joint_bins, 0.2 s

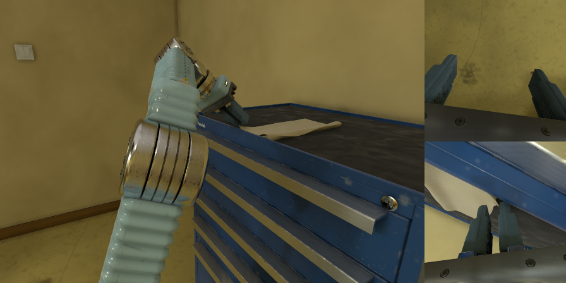R joints 19 -16 2 81 -66 91 24, 244 -594 987, -10 -74 -66, 80 34 -50, 14. L joints -23 11 2 63 -20 113 18, 425 202 934, 0 0 -100, 0 100 0, 94. Torso joints 239. Camera -294 -200 1126, 83 -48 -29, -50 -87 0

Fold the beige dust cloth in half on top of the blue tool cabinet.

128 128 128 128 128 128 128 39 128 128 128 128 128 128 128 255 128
